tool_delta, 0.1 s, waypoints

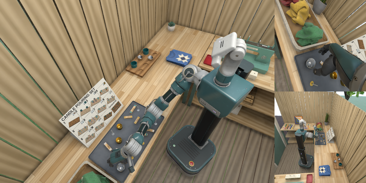R -179 1070 281, 1 100 -1, -99 1 -10, 65, tips 15 7 125, 24 87 126, 6 87 126, -10 40 66, -21 39 59. Base. Camera 1187, -5 79 61, 100 6 0

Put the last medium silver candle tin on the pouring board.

R502500542500500500501t500501500i500500500m500500500r500500500l500500500 B499500500
